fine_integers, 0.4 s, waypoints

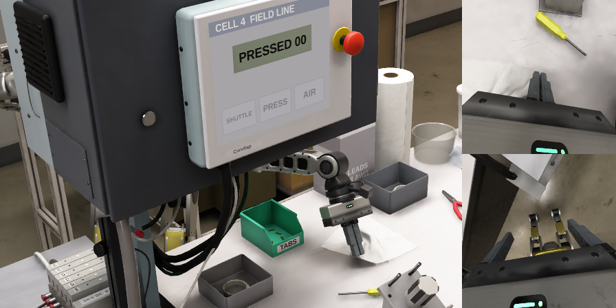R 341 11 216, 0 0 -100, 0 -100 0, 110. L 515 702 44, 41 30 -86, 58 -81 0, 2. Camera 2001 717 1033, -88 -18 -44, -17 98 -6
34112,1067,21643,-31400,-2,-15,11000,51453,70207,4398,-27455,-8852,-7404,199

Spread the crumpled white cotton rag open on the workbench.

34106,1077,21650,-31400,-5,-7,11000,52352,69222,2185,-27910,-8514,-7082,0
